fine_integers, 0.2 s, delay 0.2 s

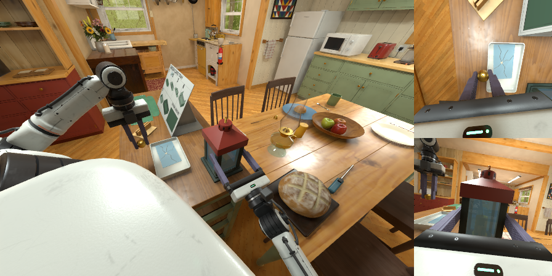R 439 259 110, 33 93 17, 94 -33 0, 112. L 229 528 120, 0 0 -100, 98 -18 0, 31. Base. Head 45 41. Camera 130 59 500, 53 53 -66, 70 -71 0
43869,25925,11026,-13035,-9214,-15508,11193,22936,52779,11970,24121,20121,32,3057,0,0,0,7802,7218

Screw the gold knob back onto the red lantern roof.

43852,25941,11034,-13034,-9222,-15512,10489,25756,50845,15445,22813,21569,-22,41,-4,5,1,7786,7213
